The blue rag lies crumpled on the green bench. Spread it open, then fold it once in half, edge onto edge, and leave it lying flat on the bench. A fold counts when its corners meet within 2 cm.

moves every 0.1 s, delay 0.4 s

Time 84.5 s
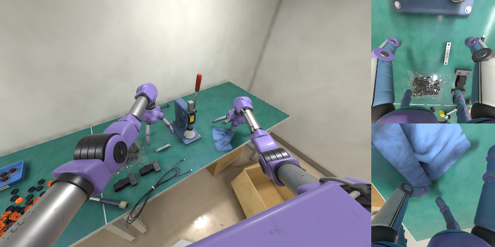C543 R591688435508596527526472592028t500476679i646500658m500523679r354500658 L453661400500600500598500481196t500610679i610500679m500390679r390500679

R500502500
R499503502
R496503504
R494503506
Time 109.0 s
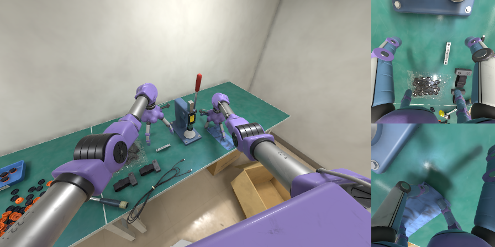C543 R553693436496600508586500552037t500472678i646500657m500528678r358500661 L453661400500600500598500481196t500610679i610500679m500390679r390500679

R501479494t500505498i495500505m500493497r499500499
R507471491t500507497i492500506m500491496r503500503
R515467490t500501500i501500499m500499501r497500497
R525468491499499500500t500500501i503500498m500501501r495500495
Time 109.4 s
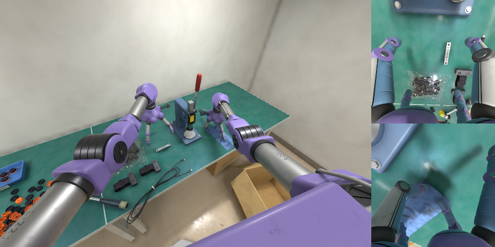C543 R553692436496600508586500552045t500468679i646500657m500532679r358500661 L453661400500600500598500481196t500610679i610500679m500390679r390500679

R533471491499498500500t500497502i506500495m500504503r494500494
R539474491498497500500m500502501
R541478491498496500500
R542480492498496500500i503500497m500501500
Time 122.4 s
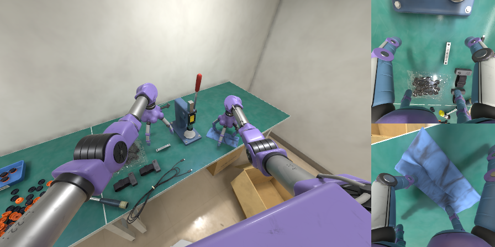C543 R573693424500600501409499542110t500436679i646500657m500565679r355500657 L453661400500600500598500481196t500610679i610500679m500390679r390500679

R498506494499483500500t500499500
R498506493499482500500
R498505493499482500500
R498505492499483500500
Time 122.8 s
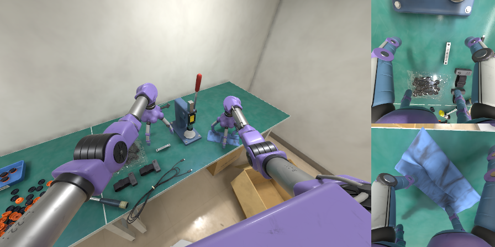C543 R572693423500600501402499521110t500436679i646500657m500565679r355500657 L453661400500600500598500481196t500610679i610500679m500390679r390500679

R499505491499483500500m502501500
R500505489499483500500
R501505488500483499500t500501500
R502505485500482500500
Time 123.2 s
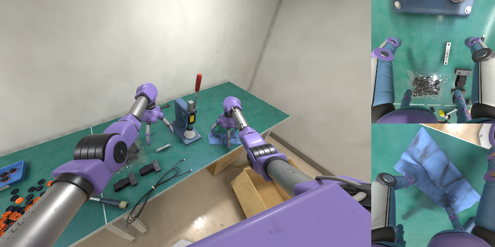C543 R571693421499600501400499493111t500435679i646500657m500565679r355500657 L453661400500600500598500481196t500610679i610500679m500390679r390500679

R503505482499483500500
R508505475499485499500
R512505468499488499500
R514505468499492500500m502501501
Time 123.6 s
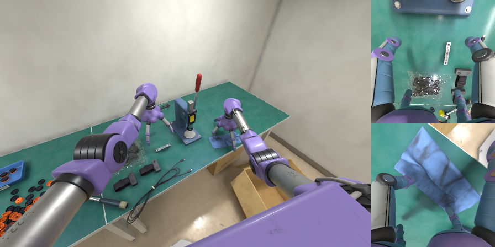C543 R571693418500600501404500472111t500435679i646500657m500565679r355500657 L453661400500600500598500481196t500610679i610500679m500390679r390500679

R514505472499496500500
R513505474
R513505475
R512505479
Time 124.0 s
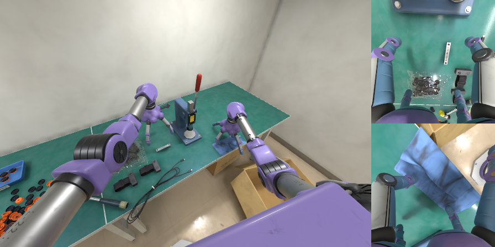C543 R574693407499600501413500450110t500435679i646500657m500565678r355500657 L453661400500600500598500481196t500610679i610500679m500390679r390500679

R511505483
R507505489
Rt500500501
R501505498499499499500
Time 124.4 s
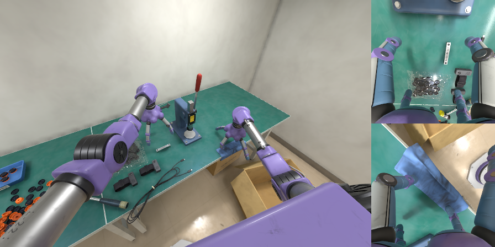C543 R579693397499600501414500449110t500436679i646500657m500565678r355500657 L453661400500600500598500482196t500610679i610500679m500390679r390500679

R501505498m503501502
hold
Rt500499500
Rm502502501
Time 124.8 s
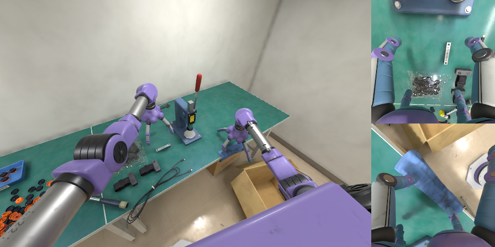C543 R581693393499600501414500449110t500436679i646500657m500565679r355500657 L453661400500600500598500481196t500610679i610500679m500390679r390500679

R500506501
R497505506
R494505510m501502500
R492505511
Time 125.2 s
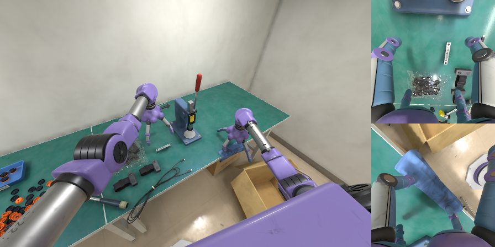C543 R581693393499600500415499448109t500435679i646500657m500564679r355500657 L453661400500600500598500481196t500610679i610500679m500390679r390500679

R492504511m497501500
R492504512m496501500
R492504512
R492504512m496500501
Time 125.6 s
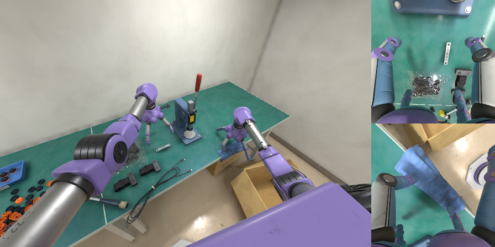C543 R579693397499600500415499448111t500435679i646500657m504566679r355500657 L453661400500600500598500481196t500610679i610500679m500390679r390500679

R491504511m496500501
R491504511
R492504512
R492505512m497500500
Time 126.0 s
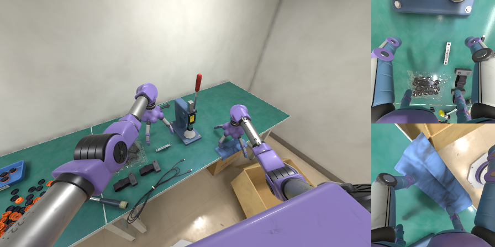C543 R576693402500600500415500448111t500435679i646500657m502566679r355500657 L453661400500600500598500482196t500610679i610500679m500390679r390500679

R492505511
R492504511500500500500
R492504511
R492504512
